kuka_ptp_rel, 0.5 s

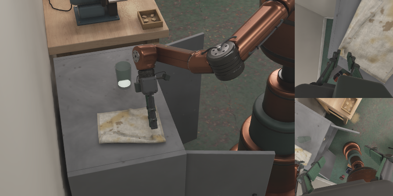R joints 102 25 -66 70 -80 102 -112, 502 94 1326, 0 0 -100, 0 -100 0, 138. L joints 15 76 -37 97 59 -99 66, 345 678 958, -37 39 -84, 58 -61 -54, 28. Torso joints 574. Camera -309 1710 2177, 41 -62 -67, -85 -53 -3

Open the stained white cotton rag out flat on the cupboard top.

R: PTP_REL {A1 0.00, A2 0.01, A3 0.01, A4 0.05, A5 0.01, A6 0.00, A7 0.04}
L: PTP_REL {A1 3.12, A2 -4.38, A3 -5.10, A4 -4.15, A5 -4.79, A6 -3.89, A7 0.20}
